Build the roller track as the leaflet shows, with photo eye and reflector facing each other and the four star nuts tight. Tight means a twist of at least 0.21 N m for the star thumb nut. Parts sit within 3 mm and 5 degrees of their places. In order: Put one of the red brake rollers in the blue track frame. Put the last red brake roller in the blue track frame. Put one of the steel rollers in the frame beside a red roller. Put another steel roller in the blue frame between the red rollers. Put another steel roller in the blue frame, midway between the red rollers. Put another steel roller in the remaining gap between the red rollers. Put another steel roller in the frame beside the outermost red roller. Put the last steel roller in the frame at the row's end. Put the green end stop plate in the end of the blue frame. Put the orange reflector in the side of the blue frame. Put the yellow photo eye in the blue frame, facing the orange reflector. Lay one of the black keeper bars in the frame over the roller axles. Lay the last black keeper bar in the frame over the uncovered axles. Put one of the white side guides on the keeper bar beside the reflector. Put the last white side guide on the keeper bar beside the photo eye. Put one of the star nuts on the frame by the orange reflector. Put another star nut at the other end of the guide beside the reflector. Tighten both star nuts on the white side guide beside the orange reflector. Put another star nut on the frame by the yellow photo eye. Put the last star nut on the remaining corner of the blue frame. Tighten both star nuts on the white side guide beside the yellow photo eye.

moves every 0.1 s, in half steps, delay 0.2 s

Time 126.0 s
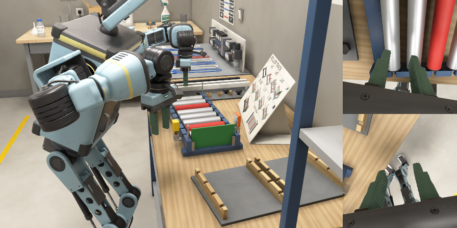C524 R488615483500600499439500421041e427576438 L514633637500600500498500400030e495585709

L493500579501462502500
L492500577503462501500
L492500577502462499500
L492500577500462500500
L491500575500464500500
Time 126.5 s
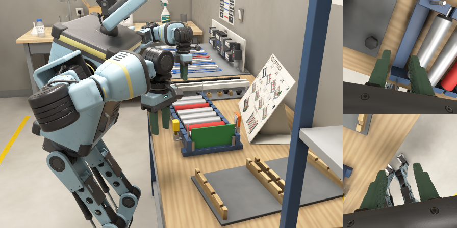C524 R488615483500600499439500421041e427576438 L513633659500600500534500406030e472587722

L492500568502468499500
L494500551502476499500
L497500531500484500500
L499500514
L500500504
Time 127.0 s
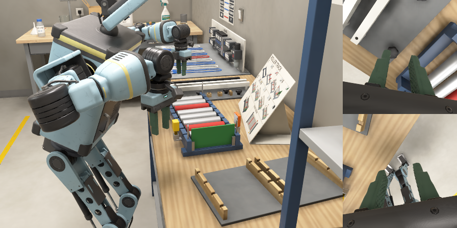C524 R488615483500600499439500421041e427576438 L510633677500600500560500420030e453588726

hold
hold
L511500517500504500500e502506499
L524500535500510500500e500508500
L538500557500516500500
L547500574500522500500
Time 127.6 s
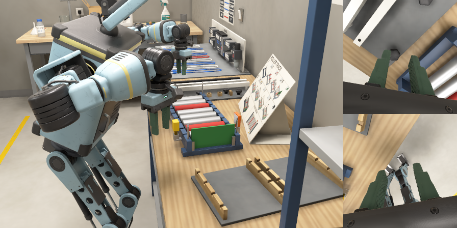C524 R488615483500600499439500421041e427577438 L511633679500600500560500420030e451589726

L553502580501524502500
L554500582502524499500
L556500581502526499500
L556500581502526499500
L554502582502524499500
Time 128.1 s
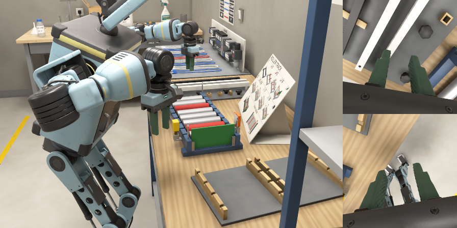C524 R488615483500600499439500421041e427576438 L524633698499600500544500410030e453588726

L553508580500524500500
L553522576500524500500
L549538569502522499500
L534558550502516499500
L518568529501508497500
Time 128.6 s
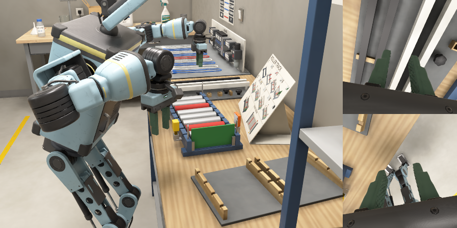C524 R488615483500600499439500421041e427576438 L539635720499600499522500402030e463588724

L508556511501504497500
L502536504
L502518499
hold
hold
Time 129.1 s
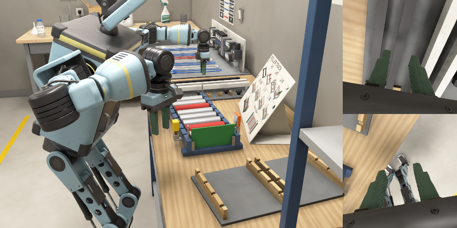C524 R488615483500600499439500421041e427576438 L544649728499600500514500401030e467589723

hold
L498516501
L498536501
L500548500
L502552499
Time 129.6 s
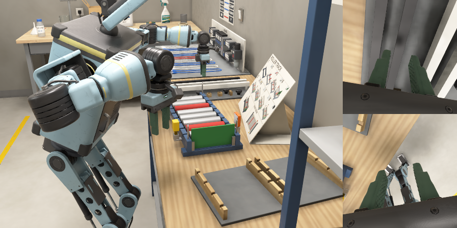C524 R488615483500600499439500421041e427576438 L544653728500600500514500401030e467589723

L500544500
L500530500
L498516501
hold
hold
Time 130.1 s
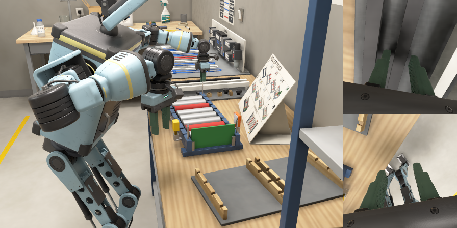C524 R488615483500600499439500421041e427576438 L544664728499600500514500401030e469590723

L502498499500500500480
hold
L500500500
hold
hold
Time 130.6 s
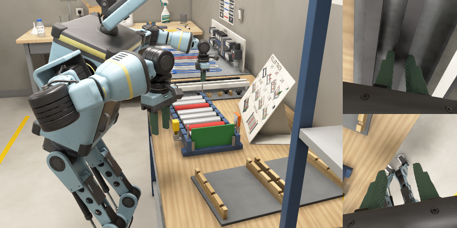C524 R488615483500600499439500421041e427576438 L544664728500600500514500401018e469590723

hold
L500478500
L500452500
L500422500
L502402499
L500392496
L498398488501504502500
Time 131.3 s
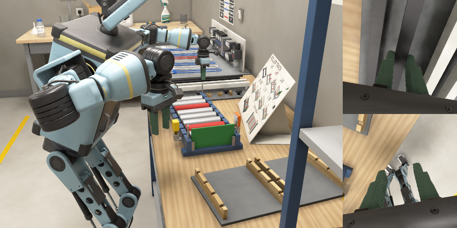C524 R488615483500600499439500421041e427576438 L544654728500600500514500401018e467589723

L495422457501516502500
L492448422500526500500
L489472404500532500500
L487490398500536500500
L487500393498538501500
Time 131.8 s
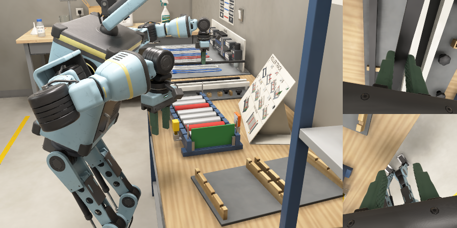C524 R488615483500600499439500421041e427576438 L543631719500600501503501400018e466587723

L489500392498538501500
L494500392498536501500
L498500392498536501500
L500500391498536501500
L502500392500536500500e558498477
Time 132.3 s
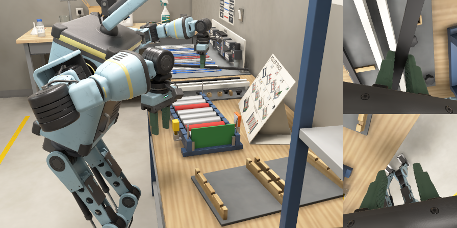C524 R488615483500600499439500421041e427576438 L540629690500600501468501405018e471587722

L505500392500534500500e563494470
L508498393498534501500
L509502395498536501500
L511502394500536500500
L511500394500534500500
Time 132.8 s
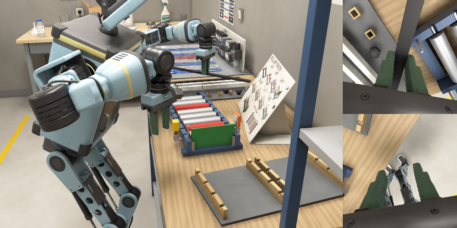C524 R488615483500600499439500421041e427576438 L540629660499600501439500421018e487587715

L511500394498534501500
L513500395497534499500e566496432
L513500395499536498500e563494427
L513500395500536500500e561496419
L512502396500536500500e554500418
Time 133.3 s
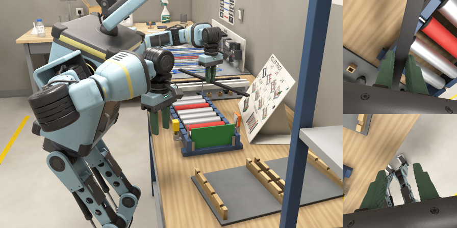C524 R488615483500600499439500421041e427576438 L543630631499600500416500446018e507587698

L513500399499534498500e546498418
L512504409499530498500e538500423
L508514439500520500500e523506446
L503520469500510500500e511508474
hold
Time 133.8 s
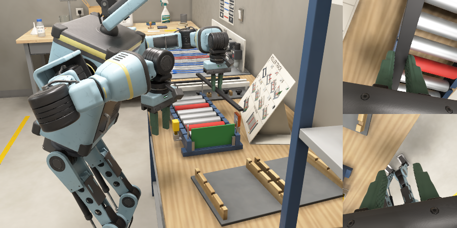C524 R488615483500600499439500421041e427576438 L547630603500600501403500476018e521587675

L500502500
hold
L500500500
L500502500
L500510500
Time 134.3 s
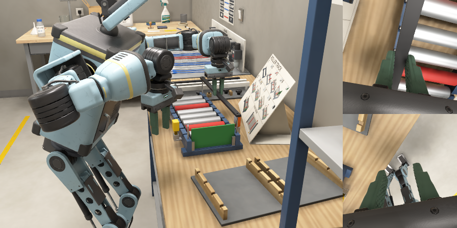C524 R488615483500600499439500421041e427576438 L547633599500600501402500480018e523588672

L500518500
L500520500
L500516500
L500510500
hold
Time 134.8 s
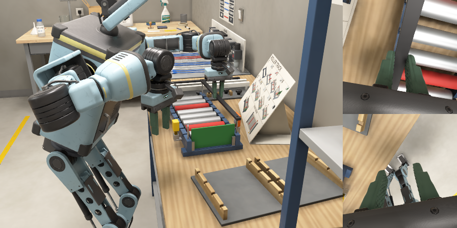C524 R488615483500600499439500421041e427576438 L547637599500600501402500480018e523590672

hold
hold
L500516500
L500534500
L498550501
L500554500
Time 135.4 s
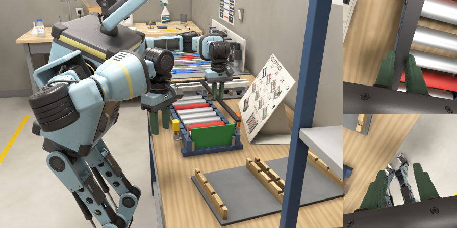C524 R488615483500600499439500421041e427576438 L547639599500600501402500480018e523591672

L500544500
L500528500
L498514501
hold
L500500500500500500500
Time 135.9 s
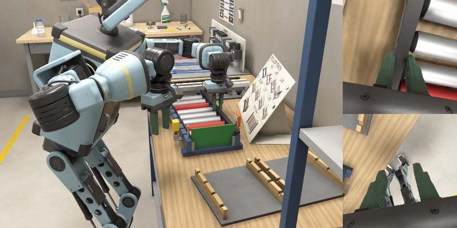C524 R488615483500600499439500421041e427576438 L547651599500600501402500480018e522597672

hold
L500500500500500500510
L500500500500500500508
hold
hold
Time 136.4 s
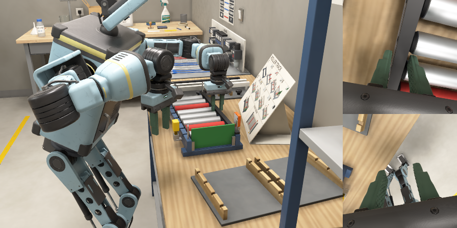C524 R488615483500600499439500421041e427576438 L547651599500600501402500480028e522597672

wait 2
L500478500
L500452504e500472504
L499428519500494500500e497460515
L499418539500488500500e489460531
L497440570500478500500e474474557
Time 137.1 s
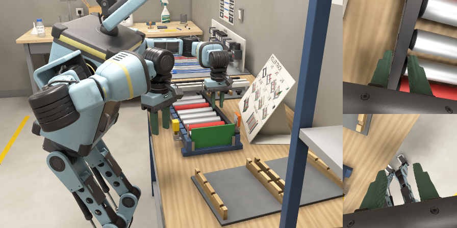C524 R488615483500600499439500421041e427576438 L547646600500600500402500480026e522595673

L497468595500470500504e459486579
L497490607501468502500
L495496608501466502500
L495500608500466500500
L495500608500466500500
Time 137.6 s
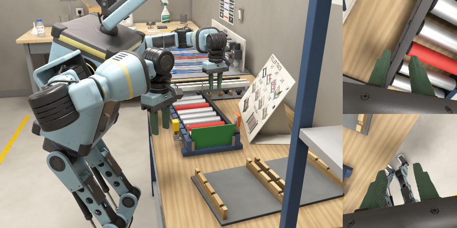C524 R488615483500600499439500421041e427576438 L547633620500600500409500459030e514588689

L495500608500466500500
L495500608501468502500
L496500609501468502500
L498500608500466500500
L497500607502466499500
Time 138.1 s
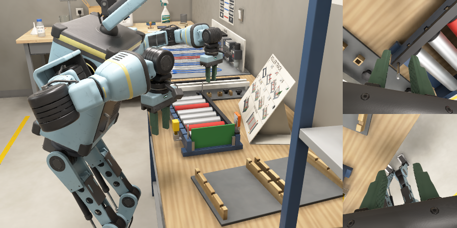C524 R488615483500600499439500421041e427576438 L545633650500600500426500432030e496589708

L495500608502466499500
L495500608500466500500
L495500608500466500500
L497500607500468500500
L497500607501468502500
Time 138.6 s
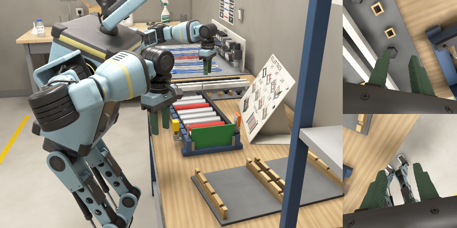C524 R488615483500600499439500421041e427576438 L544633680500600500452500412030e478588719

L497500607503466501500
L496500609502466499500
L496502609502466499500
L495504608502466499500
L497514604500468500500
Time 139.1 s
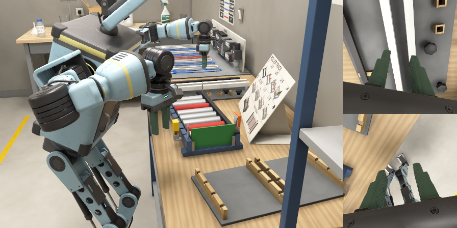C524 R488615483500600499439500421041e427576438 L543633709499600500482500402030e468587723

L496532598500470500500
L496556573502478499500
L498572547502486499500
L501564522502492499500
L501542506
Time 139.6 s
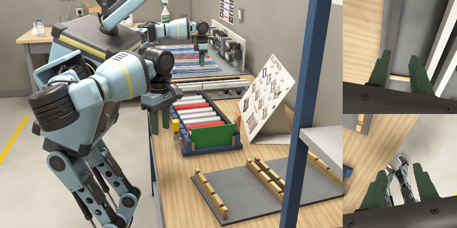C524 R488615483500600499439500421041e427576438 L542640736499600500510500401030e466587724

L499520498500500500500
hold
hold
hold
L501518502
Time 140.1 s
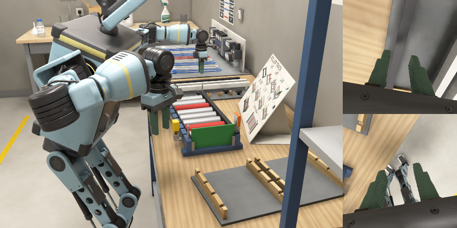C524 R488615483500600499439500421041e427576438 L542650739499600500514500401030e466588723

L501536502
L502548499
L502552499
L499544498
L497530499
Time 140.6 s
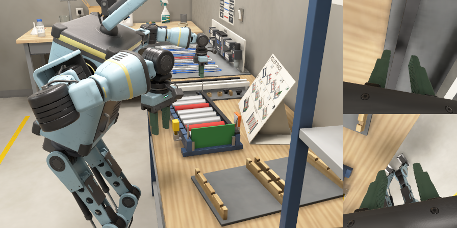C524 R488615483500600499439500421041e427576438 L542658739499600500514500401030e468589723

L500516500
hold
hold
L500498500500500500480
hold
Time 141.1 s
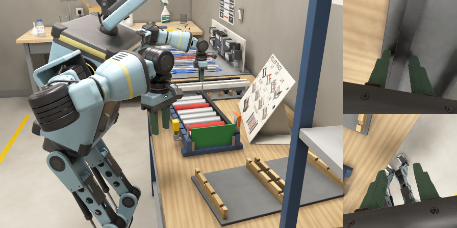C524 R488615483500600499439500421041e427576438 L542664739499600500514500401030e469590723

hold
hold
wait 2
L500476500
L500450500
L500422500
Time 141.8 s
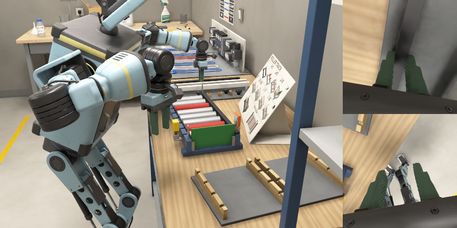C524 R488615483500600499439500421041e427576438 L542664739499600500514500401018e469590723

L499402498
L498392496500502500500
L497398486500504500500
L490422456500512500500
L481450424500522500500
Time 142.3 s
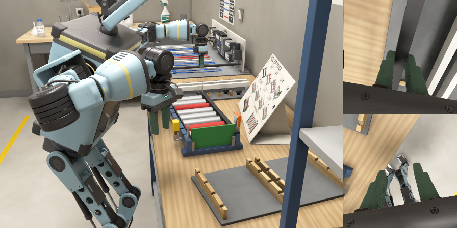C524 R488615483500600499439500421041e427576438 L542639738500600500513500401018e466587724

L475476404500528500500
L473492396498530501500
L473500396499530503500e484502504
L472502394498530501500e492506502
L474502394498530501500
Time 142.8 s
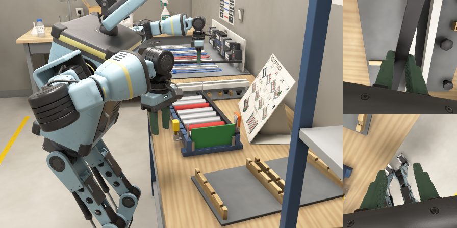C524 R488615483500600499439500421041e427576438 L536629715500600501490501400018e460584725

L472502394498530501500
L473502392498530501500
L473500392498530501500
L474502394498532501500
L472502394498532501500
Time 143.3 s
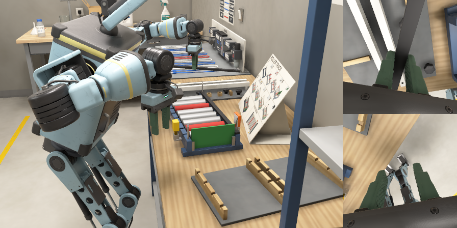C524 R488615483500600499439500421041e427576438 L528629687500600501463501407018e461585725

L472500394498530501500
L472500394498530501500
L474500394498532501500
L472500394501532502500e585510460
L471500397501530502500
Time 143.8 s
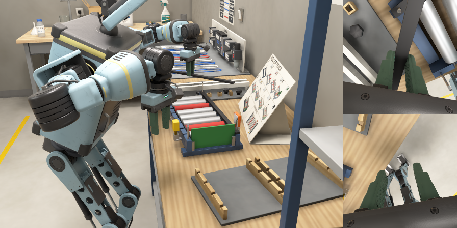C524 R488615483500600499439500421041e427576438 L520630658500600500437500422018e475588721

L471500397498530501500
L470502395498530501500
L470500395498530501500
L469500396500530500500e587504409
L469500396500530500500e581500401
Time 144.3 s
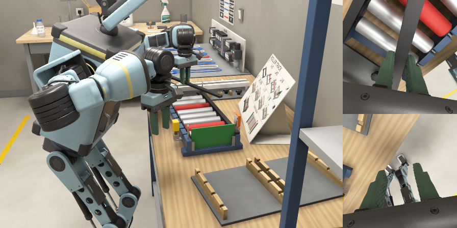C524 R488615483500600499439500421041e427576438 L512630629499600501417500444018e499591706

L469498396498530501500e570488398
L470498398498530501500e559476395
L470500403498528501500e548482396
L473504412498526501500
L482512442499518498500
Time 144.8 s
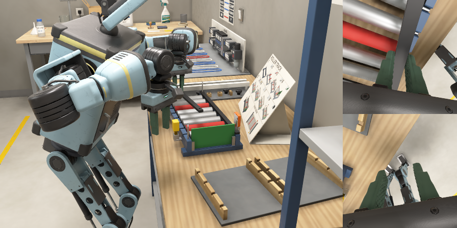C524 R488615483500600499439500421041e427576438 L504630601499600501405500469018e520589678

L491520471499508498500
L495514491
L499504498
hold
hold
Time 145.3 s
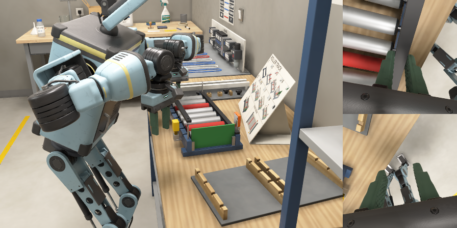C524 R488615483500600499439500421041e427576438 L500633590500600501402500480018e526590662

L500510500501502502500
L498518501499502503500
L500520500
L500518500
hold
L500502500
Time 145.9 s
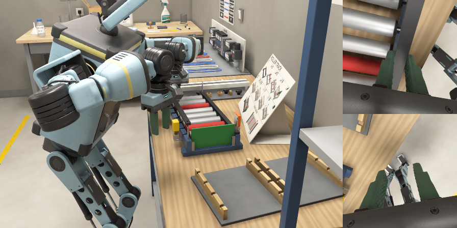C524 R488615483500600499439500421041e427576438 L500636590499600500402499481018e525593662

L500500500500502500500
hold
hold
L500516500
L500534500
L500548500
